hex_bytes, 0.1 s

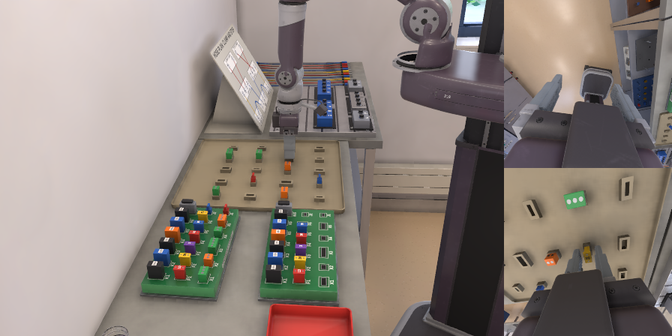R 81 609 1259, 0 100 0, 12 0 99, 27. L 418 450 540, 0 100 0, -81 0 59, 94. Base. Camera 644, -2 46 89, 100 4 0

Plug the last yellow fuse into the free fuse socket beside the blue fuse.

8008008007FA7FA801FFF800800800800800800000800800800
